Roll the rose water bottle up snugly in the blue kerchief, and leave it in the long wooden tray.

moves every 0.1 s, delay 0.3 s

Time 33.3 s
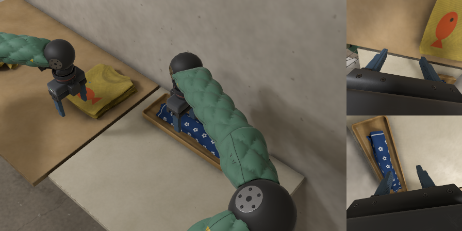C548 R507752463500600500433500425058e536672341 L418763490500600500567500575080e291700494

hold
hold
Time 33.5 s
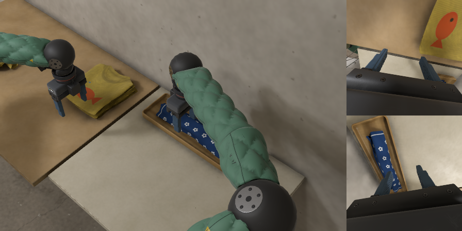C548 R507752463500600500433500425058e536672341 L418763490500600500567500575080e291700494

hold
hold
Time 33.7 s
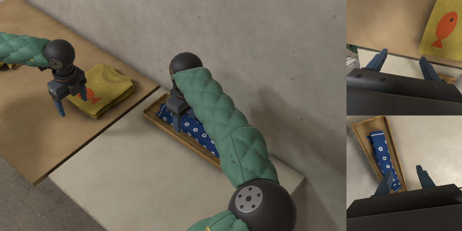C548 R507752463500600500433500425058e536672341 L418763491500600500567500575080e291700494

hold
hold
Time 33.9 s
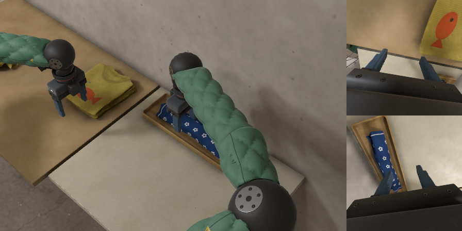C548 R507752463500600500433500425058e536672341 L418763491500600500567500575080e291700494

done
